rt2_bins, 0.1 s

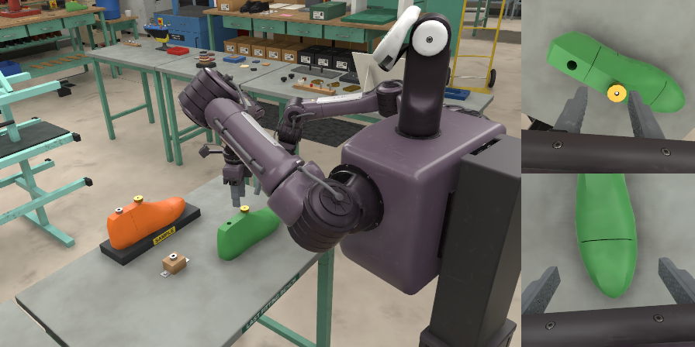R 570 -80 83, -12 49 -86, 97 24 0, 110. L 539 70 158, 1 0 -100, 61 -79 0, 44. Base. Camera -341 675 820, 69 -54 -48, -64 -77 -5

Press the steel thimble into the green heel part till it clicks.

0 130 123 139 128 128 128 0 132 147 127 127 128 150 152 128 128 128
